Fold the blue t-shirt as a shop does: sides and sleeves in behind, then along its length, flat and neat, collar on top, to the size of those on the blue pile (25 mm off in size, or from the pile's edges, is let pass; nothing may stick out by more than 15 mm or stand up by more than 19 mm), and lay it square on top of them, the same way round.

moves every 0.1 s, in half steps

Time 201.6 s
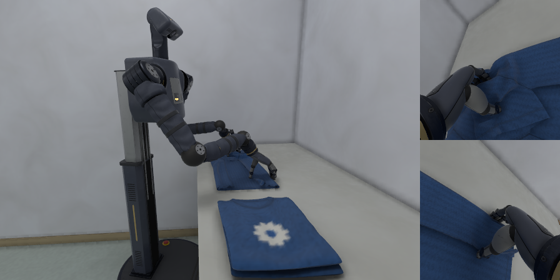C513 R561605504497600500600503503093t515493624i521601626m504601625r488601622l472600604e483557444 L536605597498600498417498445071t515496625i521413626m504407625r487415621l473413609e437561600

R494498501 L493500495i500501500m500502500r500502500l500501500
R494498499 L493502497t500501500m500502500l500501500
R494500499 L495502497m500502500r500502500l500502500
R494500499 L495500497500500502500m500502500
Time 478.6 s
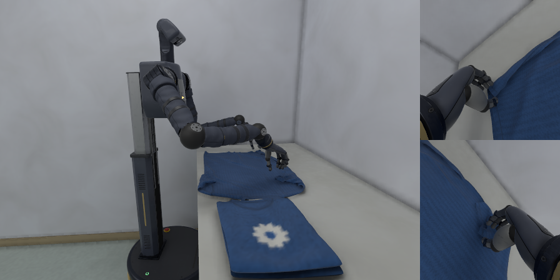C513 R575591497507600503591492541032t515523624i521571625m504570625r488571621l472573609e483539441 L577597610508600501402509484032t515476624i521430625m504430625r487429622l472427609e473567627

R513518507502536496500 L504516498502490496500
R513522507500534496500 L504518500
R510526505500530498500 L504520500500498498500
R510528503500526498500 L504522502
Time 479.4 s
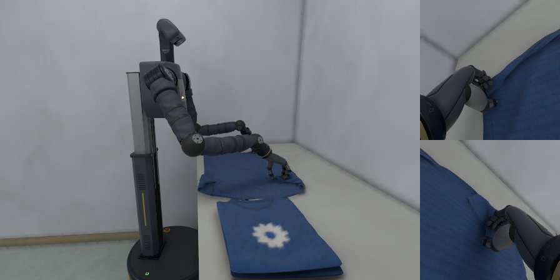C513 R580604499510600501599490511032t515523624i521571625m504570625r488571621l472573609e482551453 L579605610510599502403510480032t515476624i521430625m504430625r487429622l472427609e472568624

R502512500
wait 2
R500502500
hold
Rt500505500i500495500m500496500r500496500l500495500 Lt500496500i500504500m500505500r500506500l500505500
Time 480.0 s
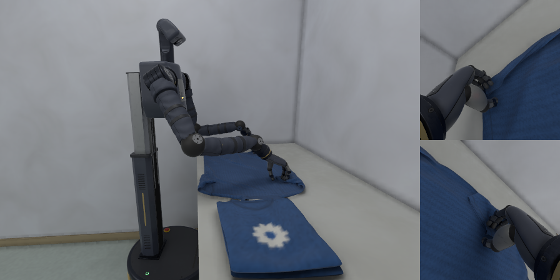C513 R580605499510599501599490511032t515523624i521571625m504570625r488571621l472573609e482551454 L579605610510599502403510480032t515476624i521430625m504430625r487429622l472427609e472568624

hold
Rt500505500i500495500m500496500r500496500l500495500 Lt500496500i500504500m500505500r500506500l500505500
Rt500504500i500495500m500496500r500496500l500495500 Lt500496500i500504500m500505500r500506499l501506500
Rt500504500i500495500m500496500r500496500l500495500 Li500504500m500505500r500506500l501506500
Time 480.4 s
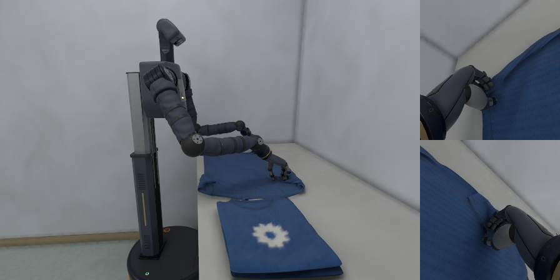C513 R580605499510599501599490511022t515529624i521565626m504565625r488566621l472566609e482551454 L579605610510599502403510480022t515472624i521434625m504436625r487437622l472434609e472568624

Rt500504500i500494500m500496500r500496500l500495500 Lt500497500i500504500m500505500r500506500l500506500
Rt500505500i500494500m500495500r500496500l500495500 Lt500496500i500504500m500505500r500505500l500506500
Rt500505500i500494500r500496500l500496500 Li500504500m500505500r500506500l500506500
Rt500506500i500494500m500495500r500496500l500495500 Lt500496500i500505500m500505500r500506500l500506500
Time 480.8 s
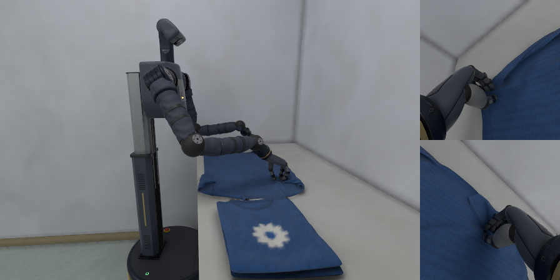C513 R580605499510599501599490511012t515533625i521558626m504561625r488560621l472560609e482551454 L579605610510599502403511480012t515468624i521439625m504442626r487444622l472442610e472568624

Rt500506500i500493500m500495500r500496500l500495500 Lt500496500i500505500m500505500r500506500l500506500
Rt499507499i500493499m500495500r500496500l500495500 Lt500495500i500505500m500506500r500506500l500506500
Rt499507499i500492498m500494500r500496500l500495500 Lt500495500i500505500m500506500r500505500l500505500
Rt499508499m500494499r500496500l500495500 Lt500495500i500505500m500506499
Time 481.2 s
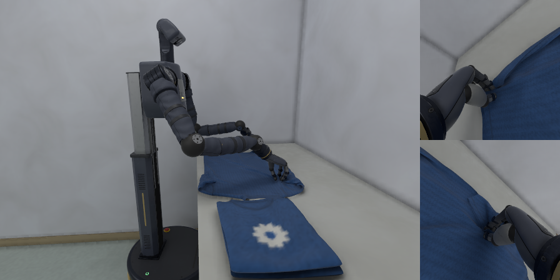C513 R580605499510599501599490511003t515536625i522553626m504556626r488555621l472554609e482551454 L579605610511599502403511480004t515465625i521445626m504447626r487451622l472450610e472568624

R500502500t500503499i499497499m500494499r500495500l501495500 Lt500493500i500506500m500506499
Rm500493499r500495500 Lt500495499i500507498
Rr500495500 Lt500489497m501505498
Rt500511497i500494498m500498499r500496500 Lt502474490i499514495m501509495
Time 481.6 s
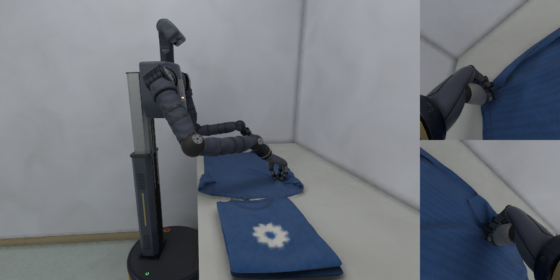C513 R580605499510599501599490511002t515535626i521552626m504551626r488550622l473549609e482551454 L579605610511599502403511480002t515465626i521447626m503449627r487453622l472451610e472568624

Rt502526491i499487495m500495497 Lt504461481i498520491m501513493
Rt504538482i498480491m501492494 Lt505458478i497523489m501514492
Rt505541478i497477489m501489494 Lt505457477m503515492
Ri497476488m501489494
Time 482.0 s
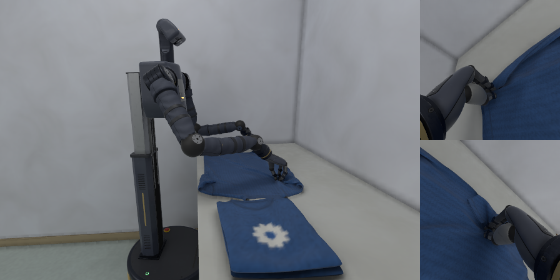C513 R580605499510599501599490511000t515538625i521552626m504552626r488547622l473549609e482551454 L579605610511599502403511480000t515463625i522449626m504448627r487453622l472451610e472568624

Rt505540478 Li497522489
L502502502
Li497523489
R500500500 L500502502
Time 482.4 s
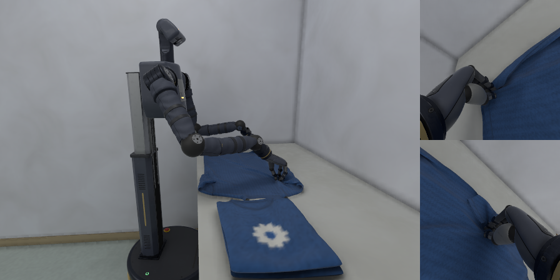C513 R580605499510599501599490511000t515539625i522552626m503551625r488547622l473549609e482551454 L579605610510599502403511480000t515463625i521448626m502449627r487453622l472451610e472568624

hold
L500502500
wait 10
R502492500500498500500 L500496502
R502482498500496500500 L500490506
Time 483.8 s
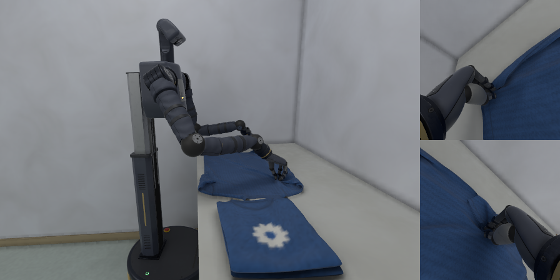C513 R580604499510599501599490512000t515539625i522552626m503550625r488547622l473549609e482551454 L579604610510599502403510480000t515463625i521449626m502449627r487453622l472451610e472568624

R502474498500494500500 L501484510
R502468498500492500500 L501480510
R502464496500492500500 L499478510
R502464496500492500500 L499476510
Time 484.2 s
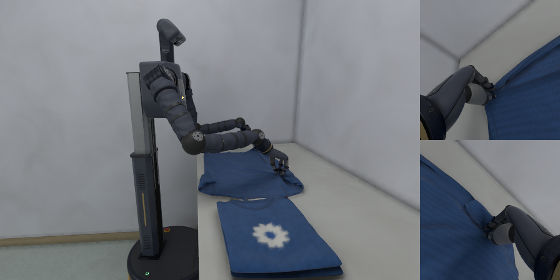C513 R580597498510599502598490517000t515539625i522552626m503550625r488547622l473549609e483548450 L579600612510599502403511480000t515463625i521449626m502449627r487453622l472451610e472567625

R504464496500492500500e510478479 L499478512
R502466498500492500500 L501480510
R502472498500494500500 L501482508
R500478498500496500500 L500486506
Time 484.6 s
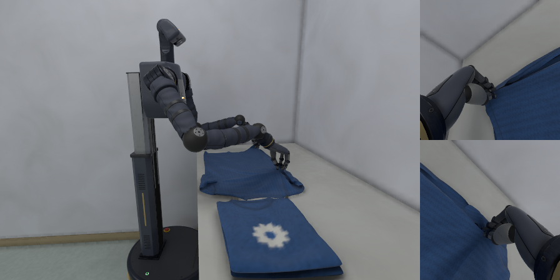C513 R581590498510599502597490522000t516540625i522553626m503550625r488547622l473549609e485544447 L579596614510599502403510480000t515463625i521449626m502449627r487453622l472451610e473567627

R500486498 L500492504
hold
hold
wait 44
R500508500 L500504498
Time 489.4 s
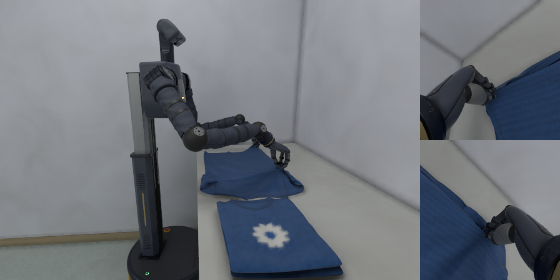C513 R581589497510599502597489523000t516540625i522552626m503550625r488547622l473549609e485543446 L579595615510599502403510480000t515463625i521449626m502449627r487453622l472451610e473567628

R500516502500504500500 L500508496
R500524504500506500500 L500514494
R500528504500506500500 L501516494
R498532502500508500500 L501518492
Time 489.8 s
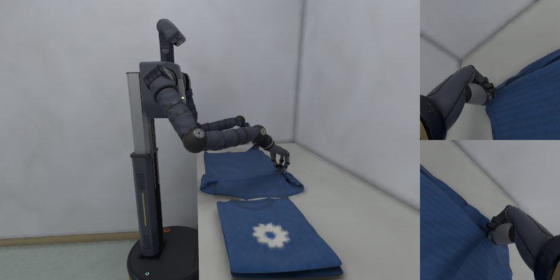C513 R581594498510599502598490519000t516540625i522552626m503550625r488547622l473549609e485546448 L579598614510599502403510480000t515463625i521449626m502449627r487453622l472451610e473567627

R498532502500508500500 L501518490
R498532504500508500500 L501516490
R498530504500508500500 L499516492
R498524502500506500500 L500514494
